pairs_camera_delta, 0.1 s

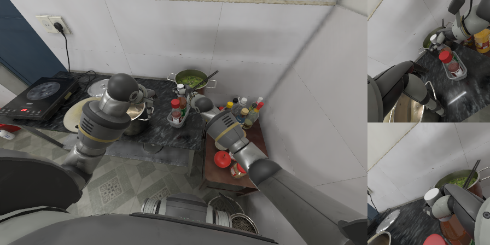R -49 -162 618, -90 -7 43, 32 -77 55, 0, tips 13 37 103, 18 41 105, 5 39 104, -10 41 100, -23 58 91. L -128 -61 515, 0 59 81, -15 80 -58, 81, tips 13 10 103, 18 -89 104, 3 -89 105, -11 -90 102, -24 -88 86. Camera 1341, 0 -59 -81

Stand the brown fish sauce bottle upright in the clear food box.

R: position x=+0 y=+2 z=+2 rotation rx=-0.1 ry=+0.2 rz=-0.1 grip=+1 thumb thumb_x=+6 thumb_y=+21 thumb_z=-11 index index_x=-2 index_y=-19 index_z=-10 middle middle_x=-1 middle_y=-5 middle_z=-3 ring ring_x=+0 ring_y=+0 ring_z=+0 little little_x=+0 little_y=-1 little_z=+0 | L: position x=+0 y=+0 z=+0
